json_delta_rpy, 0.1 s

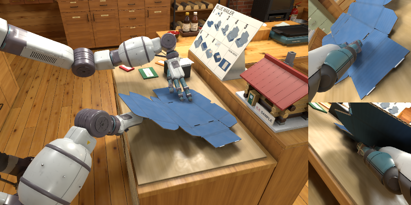R 636 -129 782, 24 12 -96, 86 43 26, 35, tips 72 128 92, 37 177 119, 6 190 126. L 903 154 777, 11 -5 -99, -6 100 -5, 33, tips 72 -128 92, 44 -173 123, 6 -189 126. Base. Camera 538 -760 1388, 21 79 -57, 96 -26 -1

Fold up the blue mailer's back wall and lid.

{"right": {"position": {"x": -7.1, "y": 0.6, "z": -5.0}, "rotation": {"roll": 1.2, "pitch": -2.1, "yaw": 0.2}, "grip": 0.31}, "left": {"grip": 0.15, "index": {"index_x": -0.5, "index_y": -1.8, "index_z": -0.9}}}
